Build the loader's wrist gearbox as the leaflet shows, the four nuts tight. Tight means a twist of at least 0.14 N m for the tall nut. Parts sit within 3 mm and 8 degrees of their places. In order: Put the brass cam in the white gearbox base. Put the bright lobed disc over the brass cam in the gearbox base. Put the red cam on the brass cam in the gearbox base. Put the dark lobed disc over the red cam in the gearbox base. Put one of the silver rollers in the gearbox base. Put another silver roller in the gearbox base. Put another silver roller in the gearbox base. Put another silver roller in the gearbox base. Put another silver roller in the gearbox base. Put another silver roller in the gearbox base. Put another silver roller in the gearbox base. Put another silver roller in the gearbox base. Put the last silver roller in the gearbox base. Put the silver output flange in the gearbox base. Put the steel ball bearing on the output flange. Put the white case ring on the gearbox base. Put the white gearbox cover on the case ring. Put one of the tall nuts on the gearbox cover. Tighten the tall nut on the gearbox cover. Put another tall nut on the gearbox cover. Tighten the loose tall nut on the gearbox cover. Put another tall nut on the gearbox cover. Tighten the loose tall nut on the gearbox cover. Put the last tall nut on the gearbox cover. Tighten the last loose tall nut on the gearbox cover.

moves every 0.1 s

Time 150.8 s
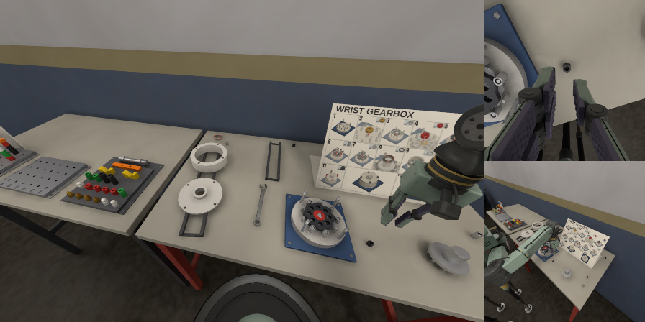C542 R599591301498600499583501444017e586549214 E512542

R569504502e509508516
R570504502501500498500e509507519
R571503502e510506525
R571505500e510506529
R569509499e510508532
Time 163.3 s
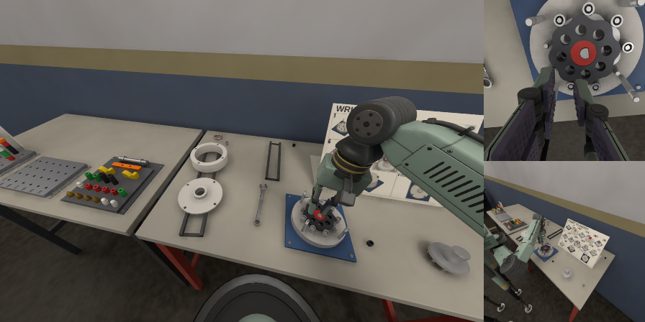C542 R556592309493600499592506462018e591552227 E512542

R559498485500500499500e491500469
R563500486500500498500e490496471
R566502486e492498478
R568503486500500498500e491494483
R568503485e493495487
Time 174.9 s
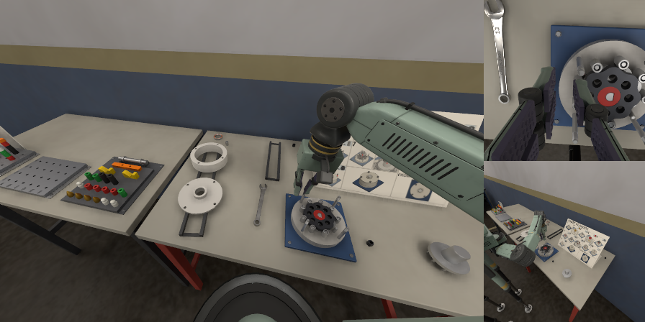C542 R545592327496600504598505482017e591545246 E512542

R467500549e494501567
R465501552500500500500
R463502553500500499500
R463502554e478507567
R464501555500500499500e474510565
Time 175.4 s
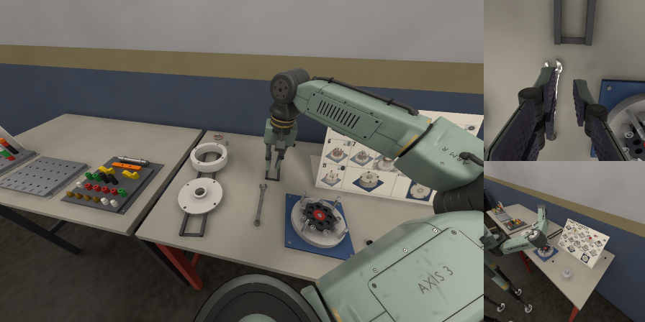C542 R527592353497600502598503482017e583545281 E512542

R465502555e469506559
R465501554e464500553
R464501552501500499500e461500548
R464501551e456501547
R462504552500500499500e452505544
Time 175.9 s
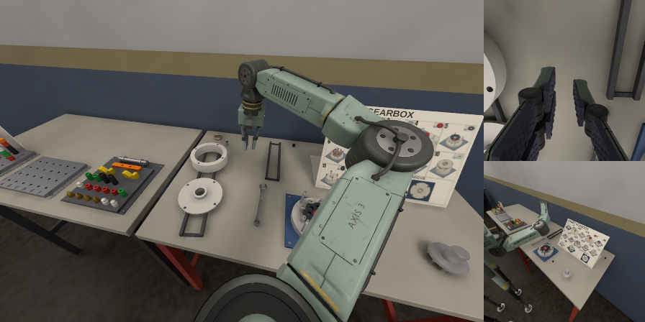C542 R509592380498600500598502482017e564547309 E512542

R463510553e448509543
R463517554e445514540
R464524553501500499500e442518536
R468526546e444518529
R474525540501500499500e447516522
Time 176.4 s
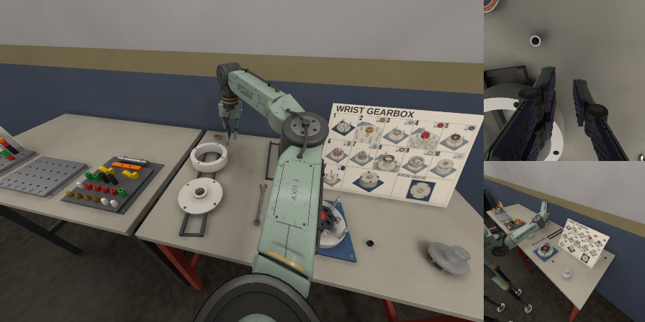C542 R490601406499600499598501482017e534553329 E512542

R482519530e458513515
R491511518e476507507
R497505508
hold
hold
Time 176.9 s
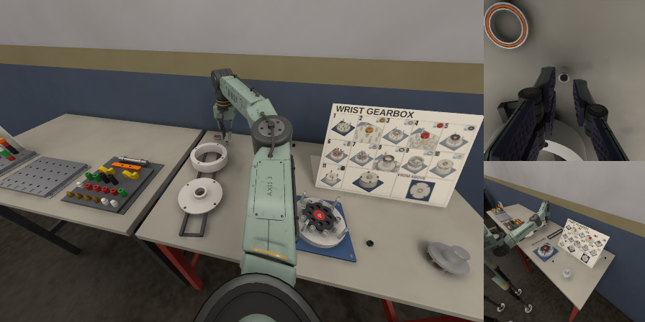C542 R485606415500600500598500482017e521557333 E512542

hold
hold
R500504501500500500509
R499508501
R499513502
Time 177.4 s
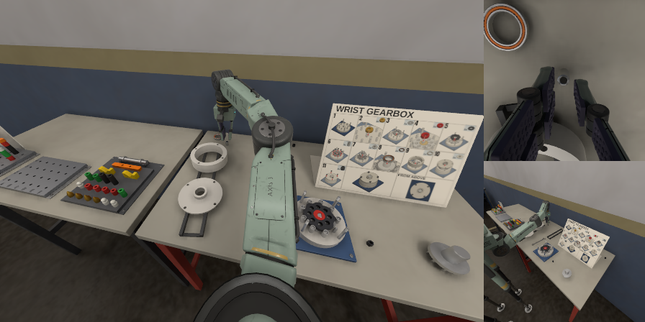C542 R485607415500600500598500482019e522558334 E512542

R500515502
R500512501
R500508500
hold
hold
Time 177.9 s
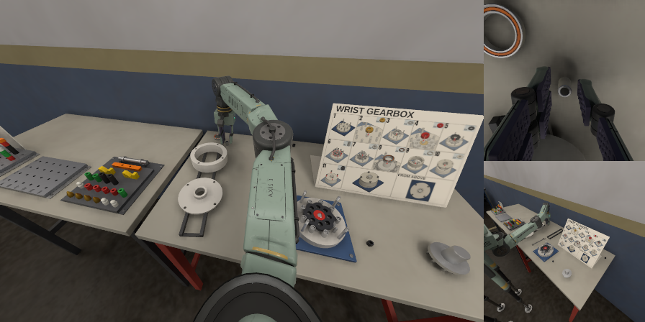C542 R485613416500600500598500482026e522561334 E512542

R500500500
hold
R500500500500500500473
hold
hold
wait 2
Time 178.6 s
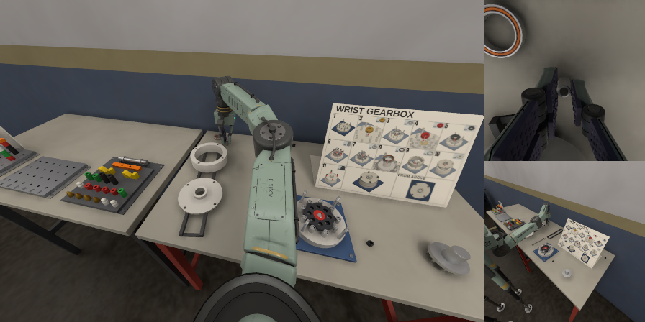C542 R485613416500600500598500482013e522561334 E512542

hold
hold
R500498499
R500494499
R503485497500501500500
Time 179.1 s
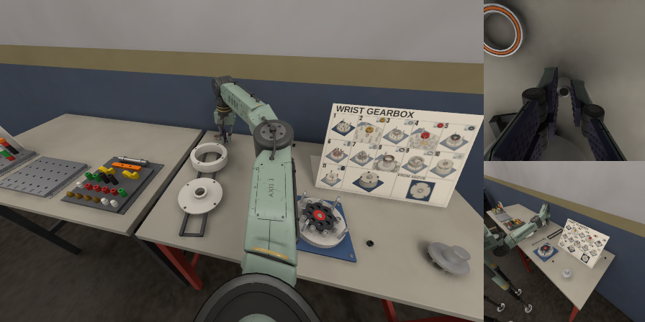C542 R485612415500600500598500482012e523560334 E512542

R506477494500503500500
R512468483500509500500e522478489
R519462471500515500500e537471482
R529461460500522500500e550469474
R536464453499526500500e554471467
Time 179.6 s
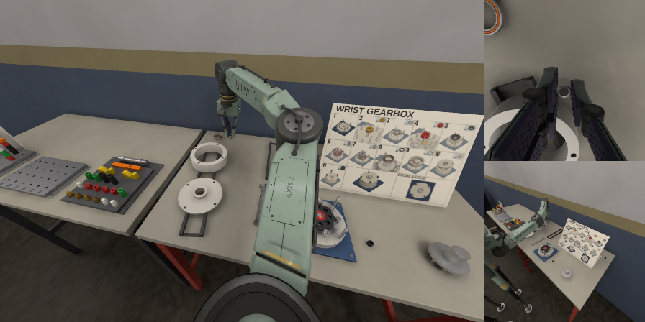C542 R492596405500600501593500463012e537549327 E512542

R540473449498528501500e555474461
R540482447498529501500e554486460
R539491448498529500500e551496460
R540496449498529500500e548499458
R540498449499529500500e546505457
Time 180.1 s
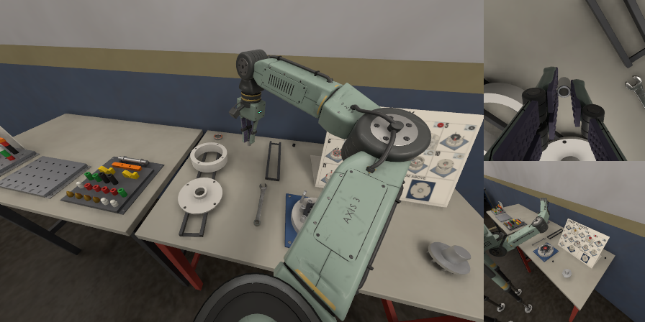C542 R513587378500600501563501422012e564541305 E512542

R541498448499529500500
R541500448499529501500
R540500448498529501500
R539501448499529500500
R539500447499529500500e520493436
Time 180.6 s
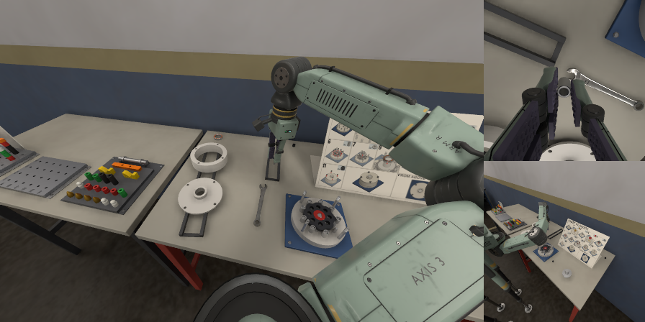C542 R533587351500600501516501401012e584542277 E512542

R538500448499528500500e515493435
R537499448499529500500e510495434
R536499447499529501500e506498433
R535501447499529501500
R537506446499529500500
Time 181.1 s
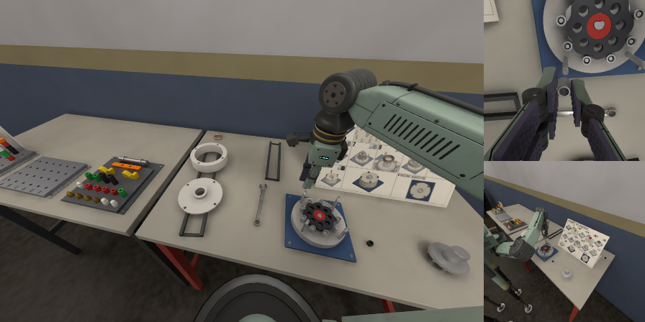C542 R550587327500600501471501404012e588540242 E512542

R539513447499528500500
R535520454499525500500
R528524464499520500500
R517520477499512500500e493508471
R509513488500506500500
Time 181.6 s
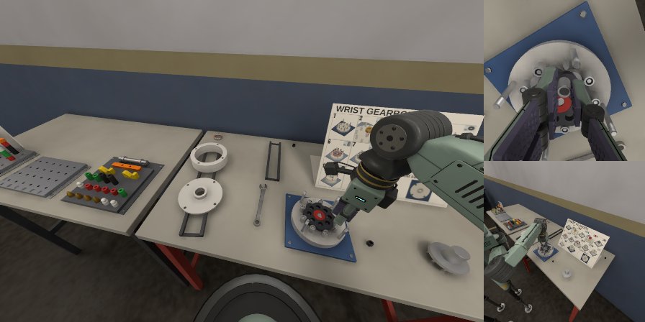C542 R567596303500600500433500426012e585546216 E512542

R503506496
R501502500500501500500
hold
R500500500
hold
R501502499499500499500
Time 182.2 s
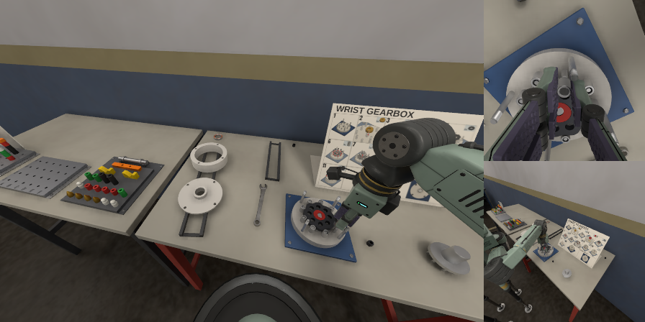C542 R568598302500600500431500427012e585547214 E512542

R501504499499500498500
R500506499499500498500
R500506499
R500506499
R500506500
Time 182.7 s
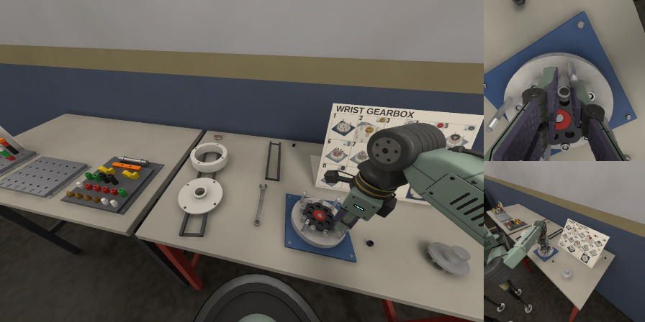C542 R568600302502600499431501427012e585547214 E512542

R500506500
R500506500
R499506500
R499506500
hold
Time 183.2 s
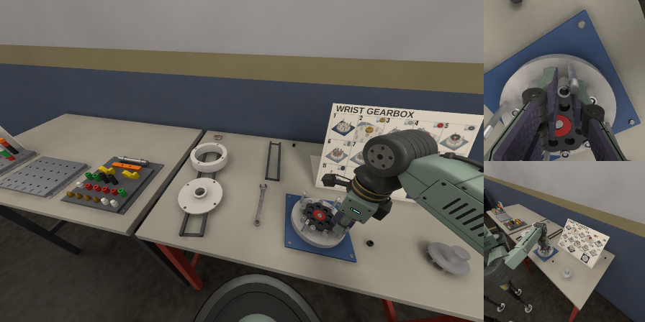C542 R568604302502600499431501427012e586548215 E512542

R500502500
hold
hold
R500499500500500500514
R500499500501500500505
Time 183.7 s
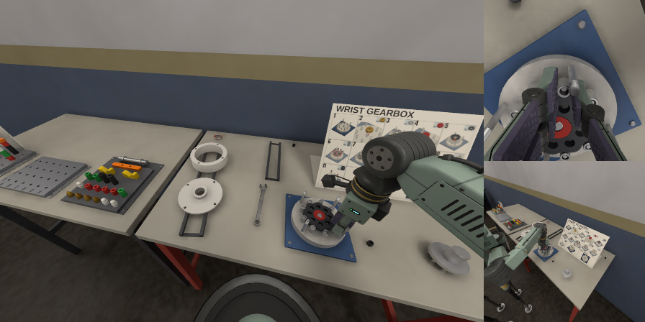C542 R568604302502600499431501427014e586548215 E512542

hold
R500500500500500500500
hold
R500497500
R500492500
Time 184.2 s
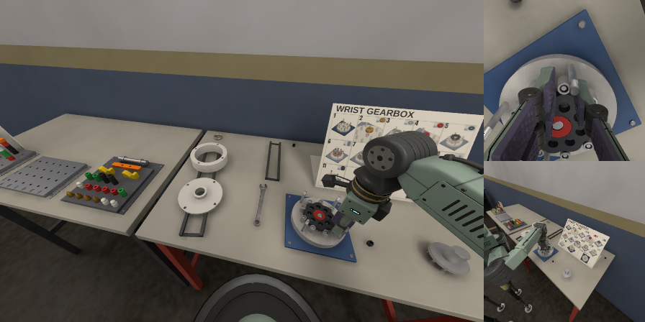C542 R568604302502600499431501427017e586548214 E512542

R500481500
R500472500
R503473500
R508483500e496492499
R521491499
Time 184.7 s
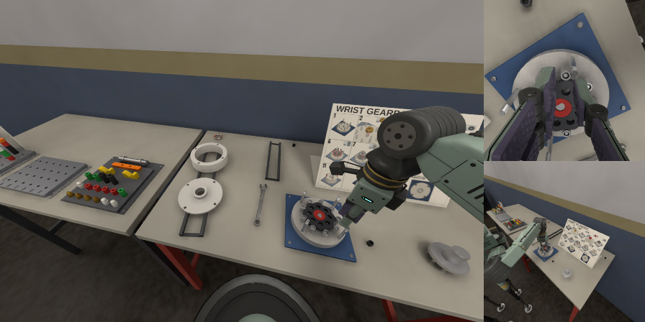C542 R569593302502600499431501427017e584545214 E512542

R536496499
R552500499500500501500
R562504500e506513500
R569508500e507513504
R569511500501500500500e508514507
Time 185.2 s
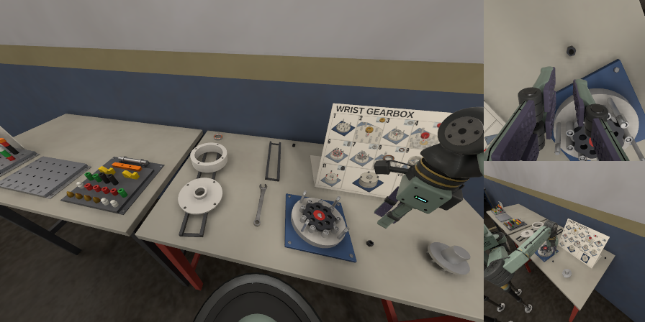C542 R596593302500600499431500427017e586550214 E512542

R563511500e507512508
R553509499
R535506499
R520504499
R508501500
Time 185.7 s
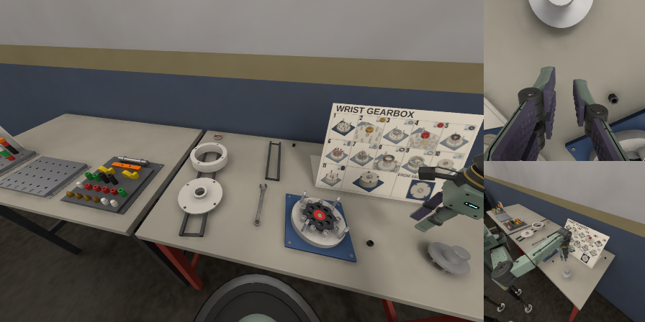C542 R619597301500600500431500427017e589554218 E512542

hold
hold
R502501499500500500530
R505501496
R511502489
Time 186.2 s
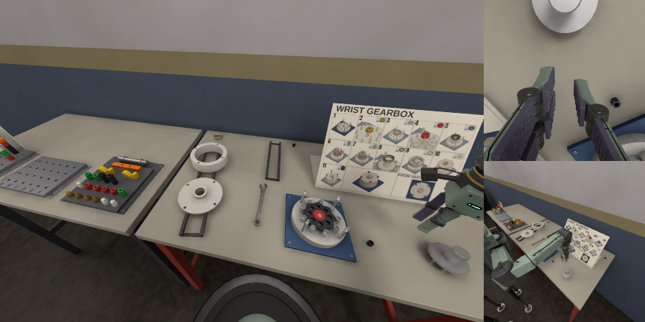C542 R621597301500600500431500427021e589555218 E512542

R518501482
R525501475e496501489
R528502473e496501489
R525504477
R519505483
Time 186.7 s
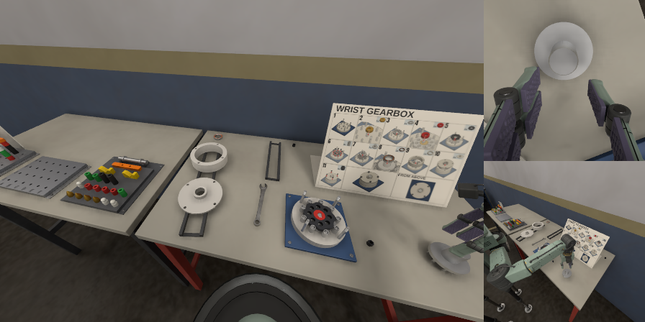C542 R631598290500600500431500427047e588556213 E512542

R511506491
R505507496
R501509499
R499510499
R499512499
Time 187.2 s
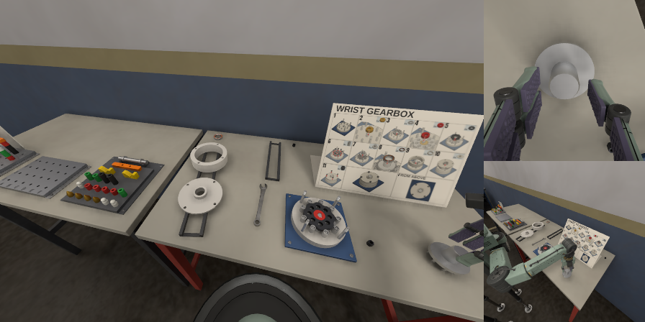C542 R635602287500600500431500427047e588559212 E512542

R500513499
R501511499
R501508500
hold
R500501500
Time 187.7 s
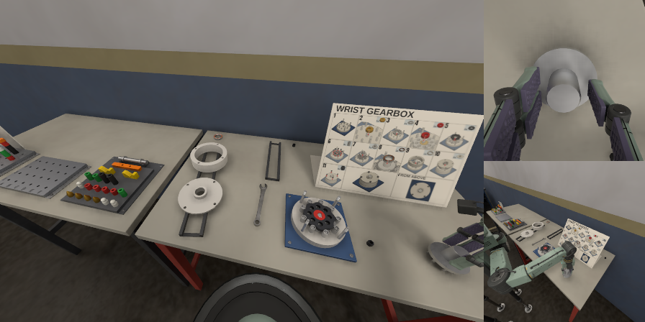C542 R635607287500600500431500427047e588562211 E512542

hold
hold
R500500500500500500472
hold
hold
hold
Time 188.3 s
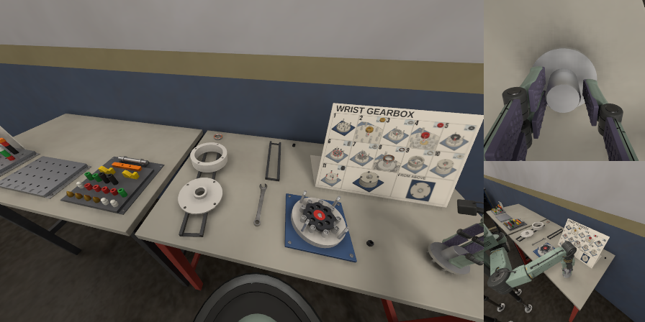C542 R635607286500600500431500427033e588562211 E512542

hold
hold
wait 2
R500499500
R500497500e500494502
R498490501500499500500
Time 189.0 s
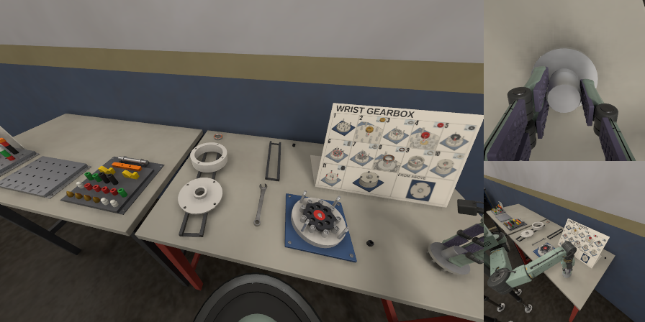C542 R635607286500600500431500427031e588561211 E512542

R495480502500498500500
R485469506500493500500
R470459512500486500500
R454455518500479500500e495478503
R443460521500474500500e495479504
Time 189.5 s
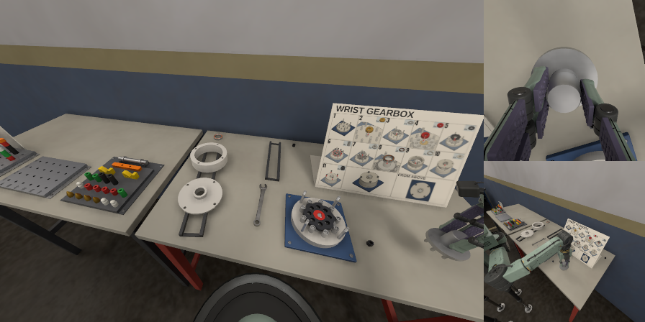C542 R624592291500600500446500416031e587554212 E512542

R437469523500471500500e497485506
R433478524500469500500e501491510
R435489523499469501500e504496513
R433497523499468501500e507500517
R432500521500468501500e507501520
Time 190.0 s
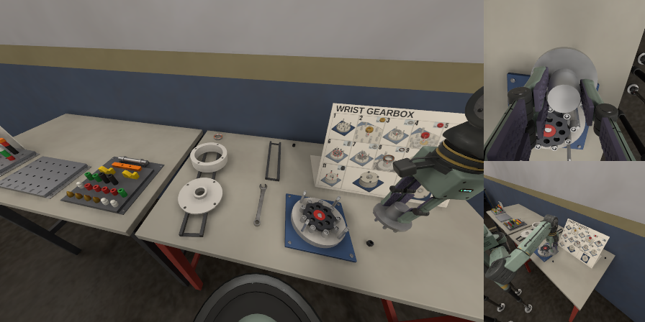C542 R591582303501600500497500400031e587549217 E512542

R434497520500470501500e507498523
R439498518500472501500e507497527
R448504518500475501500e508500529
R461514514500481501500e507504523
R477522508500489501500
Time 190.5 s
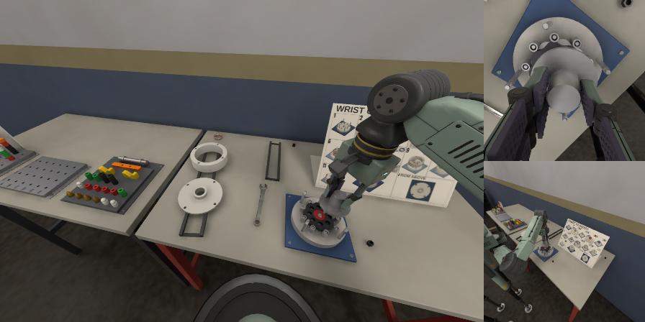C542 R563585312501600500542500409031e591549230 E512542

R490522503500495501500
R498515501
R500507500
hold
R500499500
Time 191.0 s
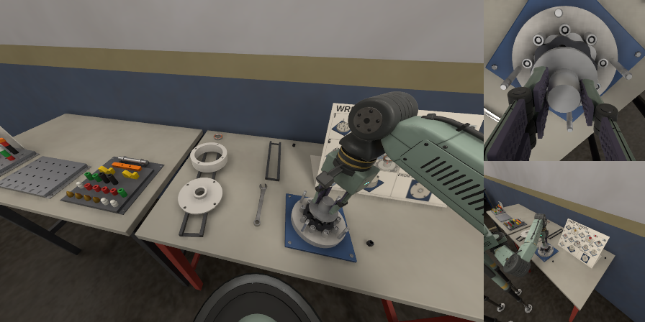C542 R560592313500600500546500411031e592553231 E512542

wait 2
R501500500
R501502500
R501504499
R501504499
R502504499
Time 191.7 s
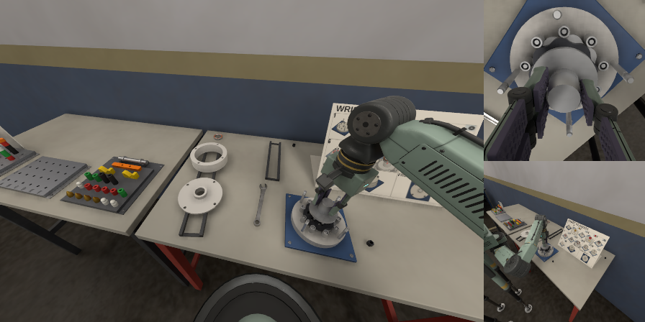C542 R561594312500600500546500411031e592554231 E512542

R501503499
R501503499
R500503500500501500500
R501503500
R501503500
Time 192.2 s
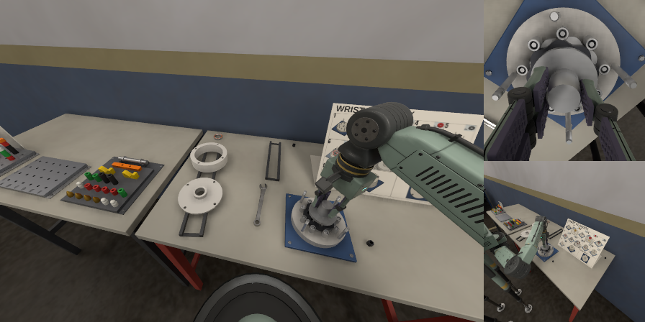C542 R561596312500600500545500411031e593556230 E512542

R501503500
R501504500
R501504500
R501504500
R501502499
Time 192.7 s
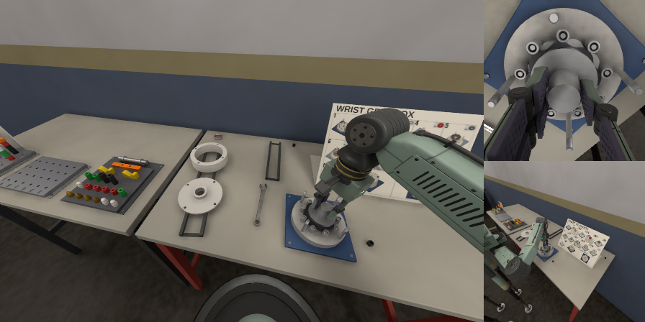C542 R561599312499600500545500411031e593557230 E512542

hold
R501498500500500500500
hold
hold
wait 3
R500499499e498494498
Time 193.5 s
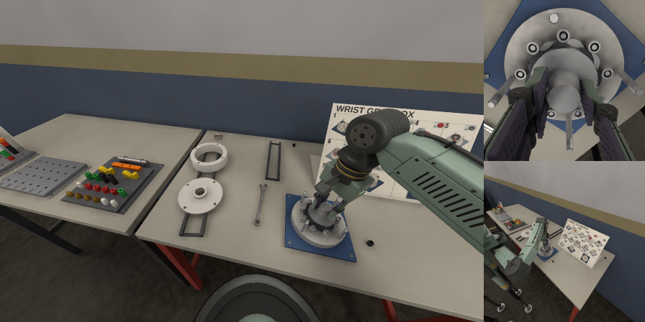C542 R561599312499600500545501411031e593557230 E512542

R500499499500499499500e497491496
Re497491497
R500499499
hold
hold
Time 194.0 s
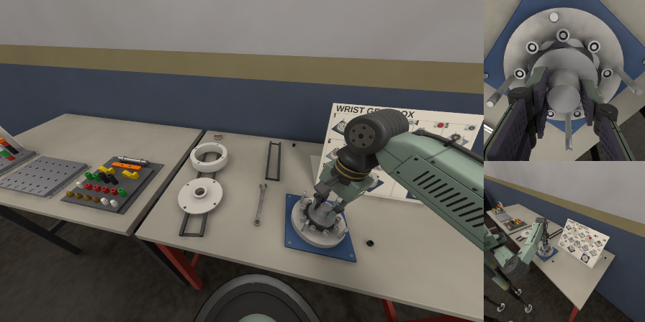C542 R561599312500600500546500411031e592555229 E512542

R500500499500500500515
R500500499500500500512
hold
hold
hold
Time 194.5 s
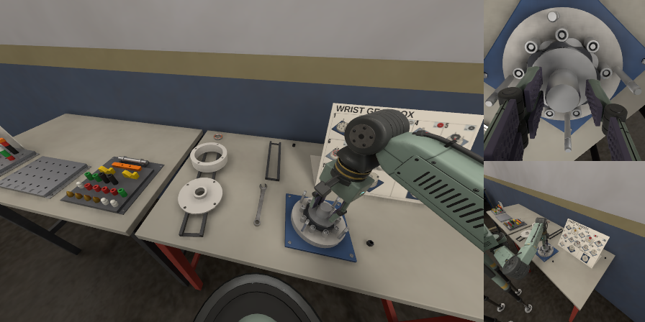C542 R561599312500600500546500411043e592555229 E512542

hold
R500498500
R500493501
R500484500
R499476499
R500477499
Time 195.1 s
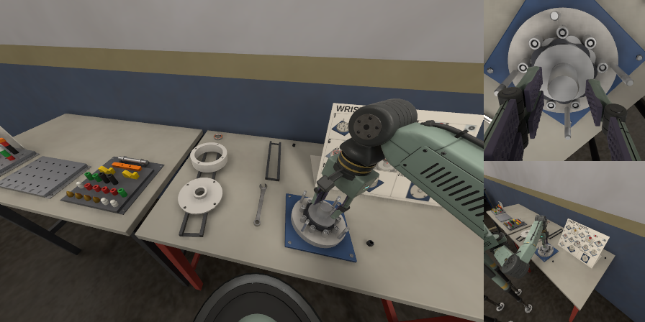C542 R561593312500600500546500411043e591552229 E512542

R500486500
hold
R500499500
hold
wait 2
B501502500
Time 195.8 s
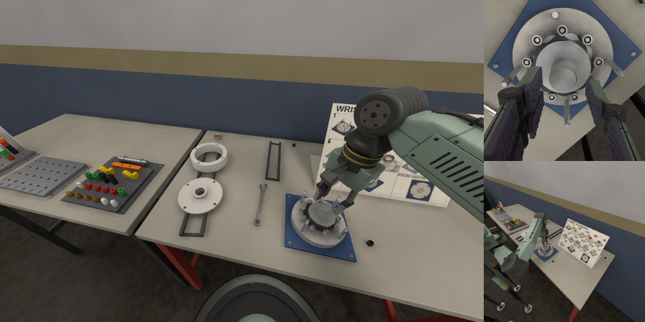C542 R561589312500600500546500411043e591551230 E512542

B502508500
B505518500
R499500501500500499500 B507527499
B509533499
B510536499
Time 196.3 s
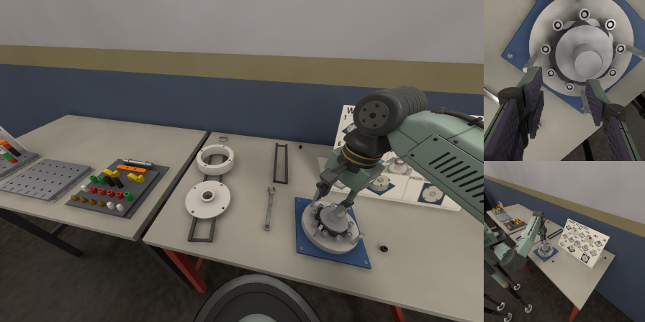C542 R561589312500600500546500411043e591551230 E512542

B510537499
B509536499
B508531500
B506523500
B504514500
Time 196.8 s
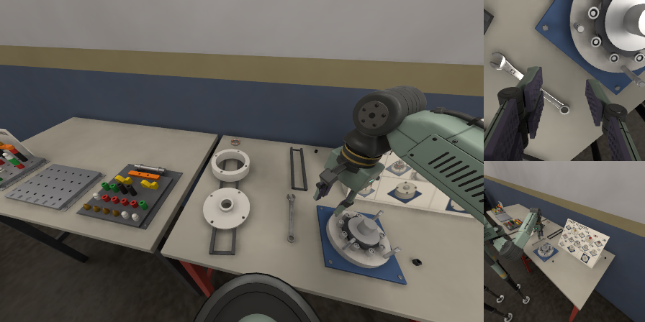C542 R561589312501600500546500411043e591550230 E512542

hold
hold
hold
hold
hold
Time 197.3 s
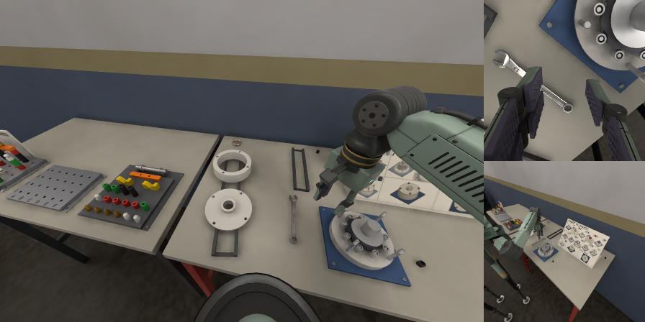C542 R561590312500600500546500411043e591551230 E512542

hold
E488500
E463500
E435500
E421500
